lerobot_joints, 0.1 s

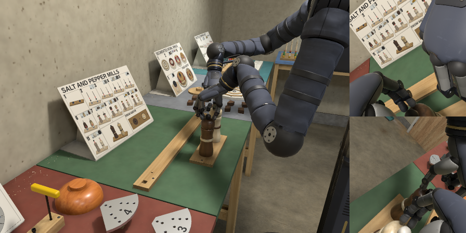R joints 47 33 -70 101 83 -67 -53, 404 -28 174, 0 0 -100, -31 95 0, 27, tips 15 25 125, 24 68 125, 7 68 125, -10 40 66, -21 39 59. L joints 9 22 -47 126 -11 -96 56, 398 92 174, 0 0 -100, -99 -14 0, 27, tips 15 -25 125, 24 -68 126, 7 -68 125, -10 -40 65, -21 -39 60. Torso joints 884. Base. Camera 120 1014 579, 38 -84 -39, -91 -41 2
{"right_j1.pos": 47.4, "right_j2.pos": 32.5, "right_j3.pos": -69.7, "right_j4.pos": 100.6, "right_j5.pos": 83.1, "right_j6.pos": -66.8, "right_j7.pos": -52.7, "right_grip.pos": 29, "right_thumb_x.pos": 15.0, "right_thumb_y.pos": 25.5, "right_thumb_z.pos": 124.8, "right_index_x.pos": 23.8, "right_index_y.pos": 68.1, "right_index_z.pos": 125.1, "right_middle_x.pos": 6.8, "right_middle_y.pos": 67.8, "right_middle_z.pos": 124.9, "right_ring_x.pos": -10.0, "right_ring_y.pos": 40.1, "right_ring_z.pos": 65.9, "right_little_x.pos": -21.3, "right_little_y.pos": 38.8, "right_little_z.pos": 59.3, "left_j1.pos": 8.6, "left_j2.pos": 21.5, "left_j3.pos": -47.3, "left_j4.pos": 126.5, "left_j5.pos": -10.7, "left_j6.pos": -96.0, "left_j7.pos": 56.5, "left_grip.pos": 28, "left_thumb_x.pos": 15.3, "left_thumb_y.pos": -25.5, "left_thumb_z.pos": 124.6, "left_index_x.pos": 23.9, "left_index_y.pos": -67.6, "left_index_z.pos": 125.6, "left_middle_x.pos": 6.6, "left_middle_y.pos": -68.0, "left_middle_z.pos": 125.3, "left_ring_x.pos": -9.8, "left_ring_y.pos": -40.1, "left_ring_z.pos": 65.5, "left_little_x.pos": -20.9, "left_little_y.pos": -38.7, "left_little_z.pos": 59.7, "t1.pos": 884.1, "forward.pos": 0.0, "left.pos": 0.0, "turn_left.pos": 0.0}

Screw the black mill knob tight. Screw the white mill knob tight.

{"right_j1.pos": 47.4, "right_j2.pos": 32.5, "right_j3.pos": -69.7, "right_j4.pos": 100.6, "right_j5.pos": 83.1, "right_j6.pos": -66.8, "right_j7.pos": -52.6, "right_grip.pos": 19, "right_thumb_x.pos": 14.9, "right_thumb_y.pos": 31.5, "right_thumb_z.pos": 123.9, "right_index_x.pos": 23.8, "right_index_y.pos": 61.6, "right_index_z.pos": 125.1, "right_middle_x.pos": 6.8, "right_middle_y.pos": 63.8, "right_middle_z.pos": 124.9, "right_ring_x.pos": -10.0, "right_ring_y.pos": 40.2, "right_ring_z.pos": 65.8, "right_little_x.pos": -20.9, "right_little_y.pos": 38.9, "right_little_z.pos": 59.3, "left_j1.pos": 8.7, "left_j2.pos": 21.4, "left_j3.pos": -47.4, "left_j4.pos": 126.4, "left_j5.pos": -10.7, "left_j6.pos": -96.1, "left_j7.pos": 56.3, "left_grip.pos": 19, "left_thumb_x.pos": 15.3, "left_thumb_y.pos": -31.0, "left_thumb_z.pos": 124.6, "left_index_x.pos": 23.9, "left_index_y.pos": -62.1, "left_index_z.pos": 125.6, "left_middle_x.pos": 6.6, "left_middle_y.pos": -63.5, "left_middle_z.pos": 125.3, "left_ring_x.pos": -9.9, "left_ring_y.pos": -40.2, "left_ring_z.pos": 65.4, "left_little_x.pos": -20.6, "left_little_y.pos": -38.6, "left_little_z.pos": 59.6, "t1.pos": 884.1, "forward.pos": 0.0, "left.pos": 0.0, "turn_left.pos": 0.0}
